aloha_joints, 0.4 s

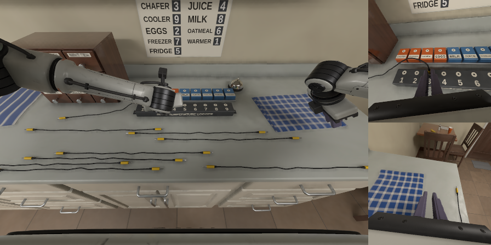R joints 102 64 -113 100 56 -103 -57, 455 -547 87, 1 -71 -70, -100 -1 0, 17. L joints 100 19 -117 103 46 -74 110, 590 90 55, 71 13 -69, 18 -98 0, 8. Torso joints 400. Base. Head 0 50. Camera 145 0 451, 64 0 -76, 0 -100 0
[1.754, 0.324, -2.037, 1.803, 0.805, -1.298, 1.917, 0.06, 1.775, 1.120, -1.965, 1.741, 0.970, -1.799, -0.991, 0.13, 0.400, 0.000, 0.000, 0.000, -0.001, 0.873]

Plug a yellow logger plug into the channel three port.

[1.759, 0.318, -2.048, 1.787, 0.834, -1.274, 1.900, 0.18, 1.775, 1.117, -1.964, 1.735, 0.972, -1.798, -0.994, 0.13, 0.399, 0.000, 0.000, 0.000, -0.001, 0.872]
